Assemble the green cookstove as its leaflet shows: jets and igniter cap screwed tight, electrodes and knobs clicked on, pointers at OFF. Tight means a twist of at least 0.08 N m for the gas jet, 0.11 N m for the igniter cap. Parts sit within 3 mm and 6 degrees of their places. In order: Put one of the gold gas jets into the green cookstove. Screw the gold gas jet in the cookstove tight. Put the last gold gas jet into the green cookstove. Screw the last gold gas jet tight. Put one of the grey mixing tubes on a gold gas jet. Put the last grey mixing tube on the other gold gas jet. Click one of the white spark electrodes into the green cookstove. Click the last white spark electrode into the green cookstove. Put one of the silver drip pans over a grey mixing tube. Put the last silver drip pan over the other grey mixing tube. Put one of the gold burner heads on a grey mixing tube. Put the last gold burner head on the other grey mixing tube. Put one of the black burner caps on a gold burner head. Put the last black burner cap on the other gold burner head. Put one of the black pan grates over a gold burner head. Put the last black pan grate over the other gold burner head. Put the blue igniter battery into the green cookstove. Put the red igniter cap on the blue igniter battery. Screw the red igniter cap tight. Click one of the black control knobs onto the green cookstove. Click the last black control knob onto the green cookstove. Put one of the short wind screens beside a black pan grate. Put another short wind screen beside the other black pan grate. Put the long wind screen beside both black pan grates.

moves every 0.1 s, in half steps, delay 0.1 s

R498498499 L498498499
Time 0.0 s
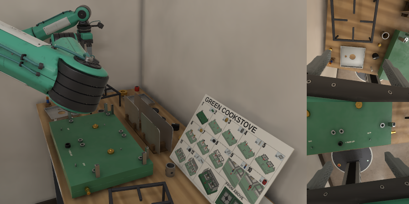C525 R432612475500600500548500412110e463555387 L418608609500600500548500412110e332588598

B503497500
B510490500
L502498496 B518481501
B527473501
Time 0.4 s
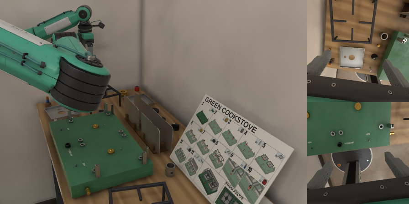C525 R435611474500600500548499412110e465555386 L421608609500600500548500412110e335588597

B535465500
B539461500
B542457501
B543457501
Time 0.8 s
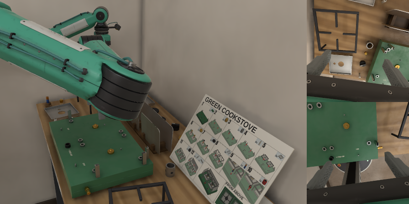C525 R458612467500600500548500412110e485555380 L443608601500600500548500412110e355588591

B542458501
B538462501
B532467501
B524475500
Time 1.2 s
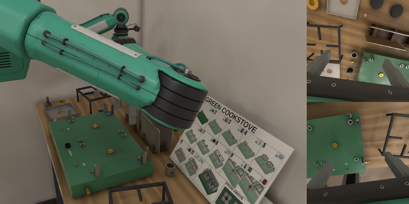C525 R482612460500600500548500412110e510555374 L467608594500600500548500412110e378588584

B516484500
B507493500
hold
hold
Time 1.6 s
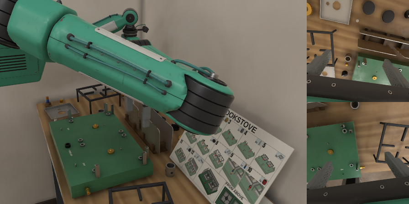C525 R490612458500600500548500412110e520555371 L475608592500600500548500412110e388588581

hold
hold
hold
hold
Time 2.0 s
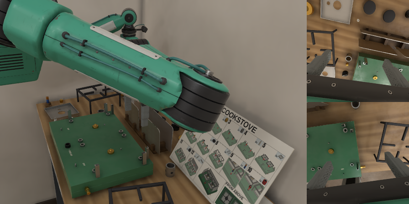C525 R489612458500600500548500412110e520555371 L474608592500600500548500412110e388588581

hold
hold
hold
R510500496504498495500
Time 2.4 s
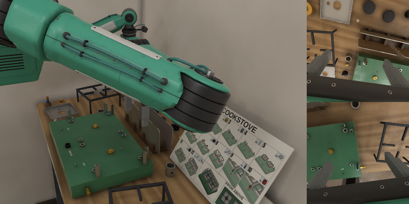C525 R489612458500600500548500412110e520555371 L474608592500600500548500412110e388588581

R524500490507498490500
R533500484509496484500
R542502483512494481500
R547504481514494478500
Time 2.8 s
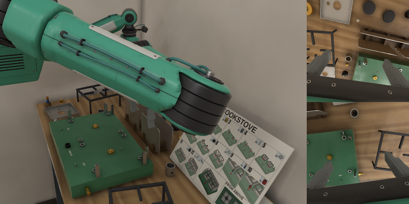C525 R495612456509599506550501414110e519554366 L474608592500600500548500412110e388588581

R550504480515494476500
R552502481515494476500
R554500481516494477500
R552498481516494477500
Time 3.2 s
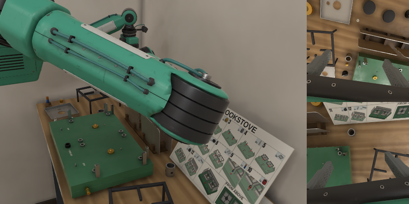C525 R507613452525595517555501416110e515551354 L474608592500600500548500412110e388588581

R548498479515494476500
R542498483514494478500
R537498485512496481500
R529500488508498486500
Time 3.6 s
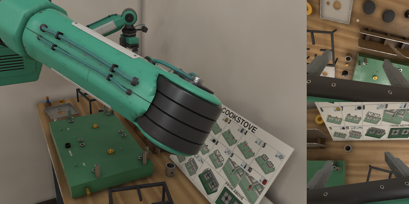C525 R517613449540587529558500419110e509548343 L474608592500600500548500412110e388588581

R518498494506498492500
R508498497
R501498498501500498500
hold
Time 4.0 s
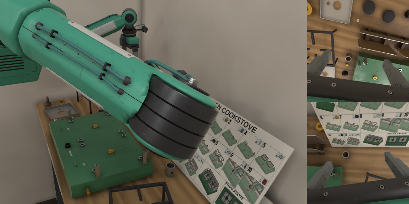C525 R521613447544584533559500420110e507547339 L474608592500600500548500412110e388588581

hold
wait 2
R496498500
hold
hold
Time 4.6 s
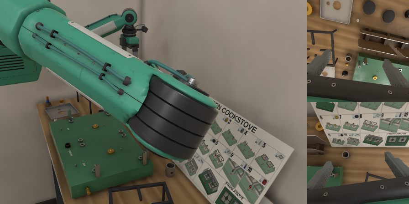C525 R521613447544584532559500419110e507547339 L474608592500600500548500412110e388588581

hold
L484504491500500500460e483496508
L469512480500500500460e462490518
L453518471500500500460e444484524
L445522466500500500475e434476526
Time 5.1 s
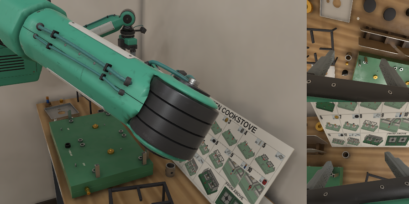C525 R521613447544584532559500419110e507547339 L471609590500600500548500412085e384587583

L442524462e433470530
L440526462e432468527
L438526461e435480514
L437528460
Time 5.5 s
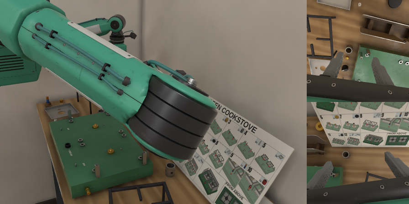C525 R521613447544584532559500419110e507547339 L459615582500600501548501412060e369581589

L437530460
L439528459
L439528459
L441528460
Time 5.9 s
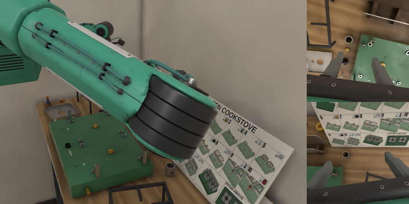C525 R521613447544584532559500419110e507547339 L446621574500600501548501412060e355579589

L439528459
L438528461
L443526465
L452522471500502500500
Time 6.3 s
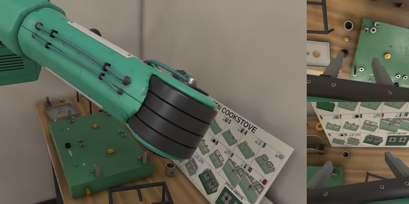C525 R521613447544584532559500419110e507547339 L433628565500600500548500412060e342577587

L464516478
L476510485
L487504490
L495500496
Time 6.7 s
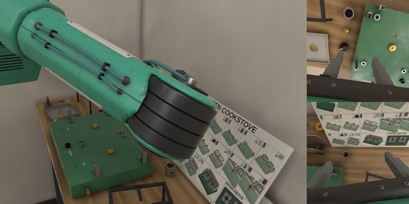C525 R521613447544584532559500419110e507547339 L425632560500600500547500412060e336574586

hold
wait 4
L496498498
hold
hold
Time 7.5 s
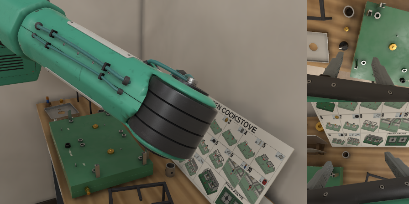C525 R521613447544584532559500419110e507547339 L424632560500600500547500412060e335574586

hold
L499506502500492500476
L498512504500484500500
L498516506500480500500
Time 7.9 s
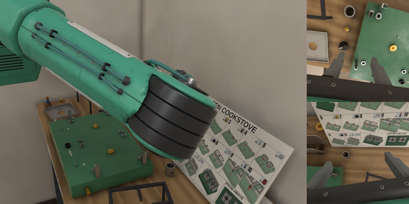C525 R521613447544584532559500419110e507547339 L424633560500600500551500414044e335574586

L497520507501476498500
L498524510501472498500
L498526510500468500500
L500526511500468500500
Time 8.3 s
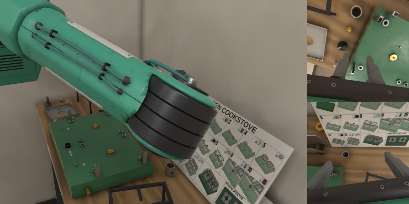C525 R521613447544584532559500419110e507547339 L424638562500600500567500425036e334576584

L499524513500468500500
L498524510500470500500
L498524510501470498500
L498524510501468498500
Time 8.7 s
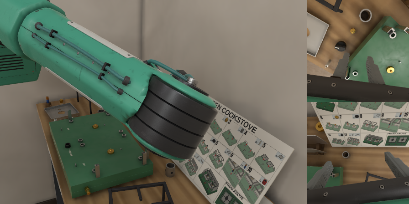C525 R521613447544584532559500419110e507547339 L424644565500600500583500444036e333580581

L498524510500470500500
L499526513500470500500
L499526513500468500500
L497526512500468500500
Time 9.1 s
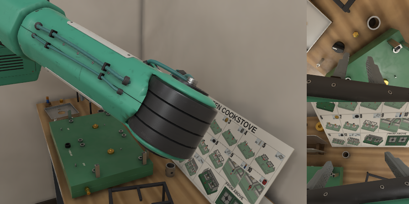C525 R521613447544584532559500419110e507547339 L424650567500600500594500465036e332584577

L499526513503470499500
L499526513503470499500
L498526510500470500500
L498526510500468500500
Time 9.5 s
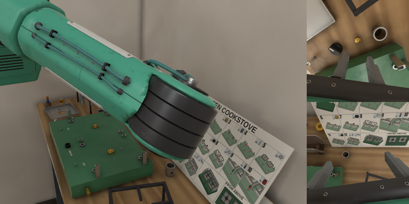C525 R521613447544584532559500419110e507547339 L424656570500600500599500489036e332588573

L497524512500468500500
L498522510500474500500
L499520508501478498500
L498514504501482498500
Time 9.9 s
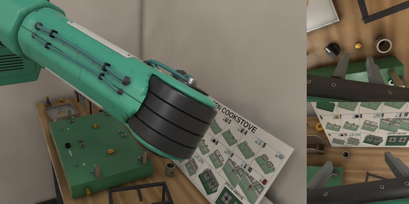C525 R521613447544584532559500419110e507547339 L424662573500600500599500511036e332592569

L497510501500488500500
L500504500
hold
hold
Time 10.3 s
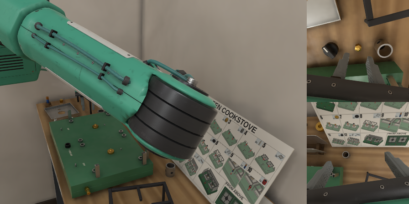C525 R521613447544584532559500419110e507547339 L424664573500600500598500518036e332594567

hold
L498506499
L497516501
L497524501
L498530504502500501500
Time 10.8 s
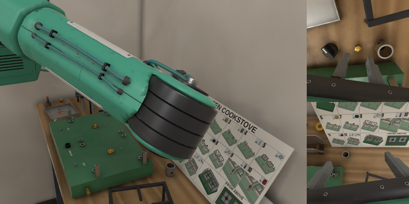C525 R521613447544584532559500419110e507547339 L424666573500600500598500518036e332595566

L498532504
L498532504
L497532501
L498532499
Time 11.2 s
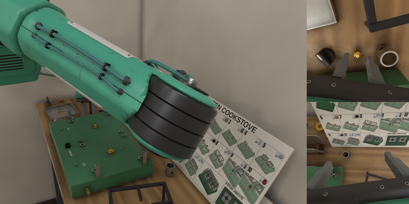C525 R521613447544584532559500419110e507547339 L424673574500600501598500518036e334597564

L498524499
L498514499
hold
L499500497
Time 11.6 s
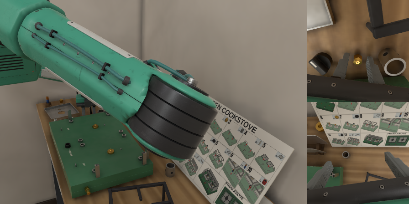C525 R521613447544584532559500419110e507547339 L424678574500600501598500518036e335599562

hold
hold
L498498499500498500464
hold
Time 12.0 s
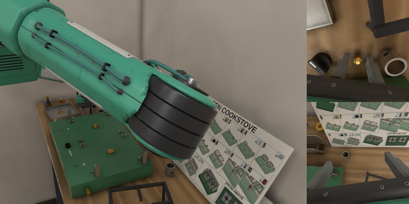C525 R521613447544584532559500419110e507547339 L424679574500600501598500518036e335599562

hold
hold
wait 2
L500480500e501492513
L502460501
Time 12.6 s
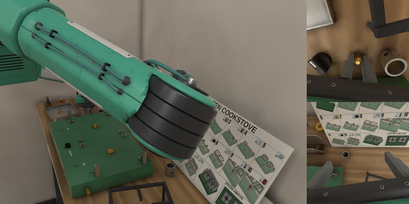C525 R521613447544584532559500419110e507547339 L424679574500600501598500519018e335599562

L499444502
L496432498
L498426495
L502424490
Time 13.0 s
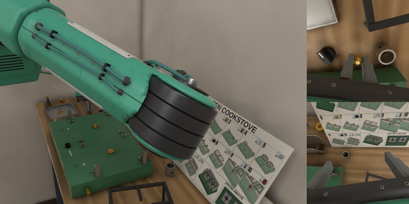C525 R521613447544584532559500419110e507547339 L424667574500600501598500519018e333595566

L510438467
L516456446
L525476432
L530490426
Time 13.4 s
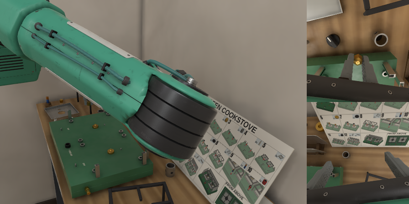C525 R521613448544584532559500419110e507547339 L426654568500600501598500519018e333594567

L529500421
L527502422e536532472
L525502421498502499500
L525500421
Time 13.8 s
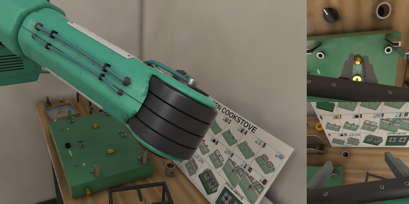C525 R521613447544584532559500419110e507547339 L433653551500600501598500519018e341602561

L523498431
L520498443
L514498456
L509498469
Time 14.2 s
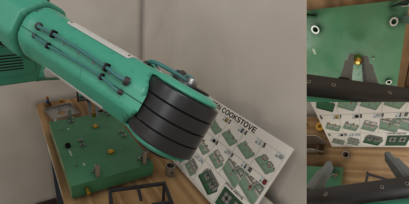C525 R521613447544584532559500419110e507547339 L438653536500600500598500518018e348608554

L503500484
hold
hold
L497498501
hold
